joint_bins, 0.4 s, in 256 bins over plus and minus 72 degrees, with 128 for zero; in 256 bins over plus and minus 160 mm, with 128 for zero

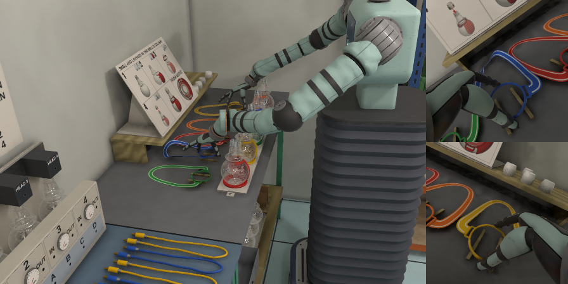R joints 23 56 -42 69 88 -27 22, 503 -385 827, 5 40 -91, 99 -16 -1, 81, tips 14 4 106, 23 83 106, 4 129 85. L joints 48 26 -64 65 44 -43 71, 554 72 828, -3 -25 -97, -100 9 0, 81, tips 15 -2 106, 23 -81 107, 3 -129 85. Torso joints 361. Base. Camera 261 1410 1596, 18 -87 -47, -98 -18 -5

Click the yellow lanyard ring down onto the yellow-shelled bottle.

128 134 128 137 123 125 140 237 128 128 128 128 128 128 128 128 128 131 133 127 137 131 121 133 240 128 128 128 128 128 128 128 128 128 128 128 128 128
